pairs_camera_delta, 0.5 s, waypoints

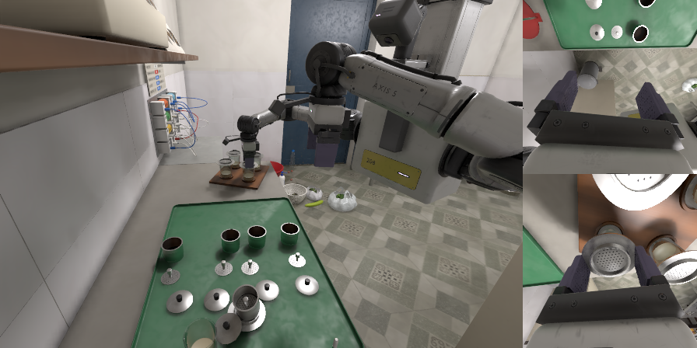R -60 -56 1097, -2 90 43, -16 -43 89, 72. L 126 -48 519, -2 90 43, 4 -43 90, 94. Base. Camera 1329, 2 -90 -43

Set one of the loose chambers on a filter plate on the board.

R: position x=+5 y=-27 z=-50 rotation rx=+0.0 ry=-0.6 rz=-0.5 | L: position x=+0 y=+0 z=+0 | base forward=-1 left=+0 turn_left=+0.0
